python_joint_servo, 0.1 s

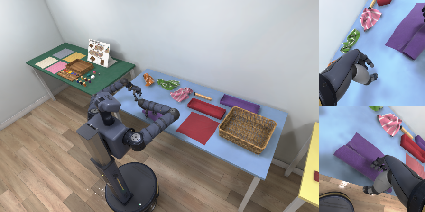R joints 94 17 -95 111 66 -90 104, 459 10 60, -18 3 -98, 97 -15 -18, 67, tips 15 6 125, 21 88 125, 4 88 125, -13 88 122, -28 90 109. L joints 66 54 -53 100 74 -77 9, 571 249 102, -7 4 -100, -85 51 8, 10, tips 15 -29 124, 15 -65 125, 6 -43 74, -10 -40 66, -21 -39 59. Torso joints 581. Base. Camera -409 -896 1336, 54 49 -69, 59 -80 -10
right.servo_j([1.632, 0.305, -1.664, 1.944, 1.148, -1.579, 1.807])
right.gripper.move(0.067)
right.move_thumb(0.015, 0.006, 0.125)
right.move_index(0.021, 0.088, 0.125)
right.move_middle(0.004, 0.088, 0.125)
right.move_ring(-0.013, 0.088, 0.122)
right.move_little(-0.028, 0.090, 0.109)
left.servo_j([1.151, 0.935, -0.921, 1.746, 1.286, -1.350, 0.153])
left.gripper.move(0.010)
left.move_thumb(0.015, -0.029, 0.124)
left.move_index(0.015, -0.065, 0.125)
left.move_middle(0.006, -0.043, 0.074)
left.move_ring(-0.010, -0.040, 0.066)
left.move_little(-0.021, -0.039, 0.059)
torso.move(0.581)
base.move(0.000, 0.000, 0.000)

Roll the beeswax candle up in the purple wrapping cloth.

right.servo_j([1.633, 0.307, -1.670, 1.936, 1.131, -1.578, 1.809])
right.gripper.move(0.060)
right.move_thumb(0.015, 0.012, 0.125)
right.move_index(0.021, 0.083, 0.125)
right.move_middle(0.004, 0.083, 0.125)
right.move_ring(-0.013, 0.084, 0.122)
right.move_little(-0.028, 0.084, 0.109)
left.move_little(-0.021, -0.039, 0.060)
base.move(0.000, 0.000, -0.001)
